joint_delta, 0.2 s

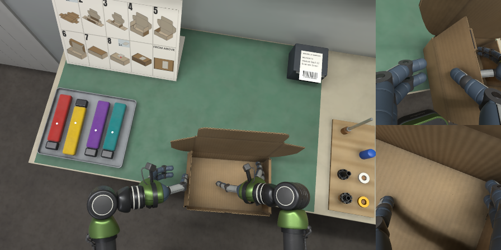R joints -9 18 75 45 -88 56, 623 -38 779, 40 22 -89, 54 -84 4, 126, tips 0 -75 145, 12 74 146, -12 74 146. L joints 16 3 100 74 -91 67, 578 168 887, 55 -45 -71, -17 -89 43, 34, tips 0 26 146, 12 -25 146, -12 -25 146. Torso joints 604. Base. Camera 509 127 1760, 25 4 -97, 18 -98 1

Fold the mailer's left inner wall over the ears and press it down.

R499502491497503495500t500502501i500500500m500499501 L473506504483523558502t500502500i500500500m500500500 B500500500
